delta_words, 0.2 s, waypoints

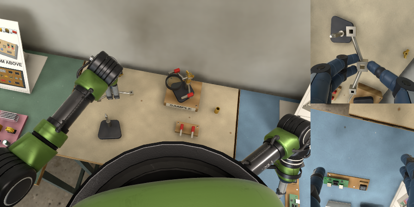R 391 884 175, 0 100 0, -9 0 100, 126, tips 0 -75 146, 12 74 147, -12 74 147. L -132 829 454, 1 100 -4, -15 4 99, 14, tips 0 17 145, 12 -14 146, -12 -15 147. Base. Camera 995, 2 90 44, 100 -2 0

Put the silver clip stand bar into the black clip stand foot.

R right 0 tipaway 0 L left 5 near 15 close 13t500491497i500507498m500508497 B500499500
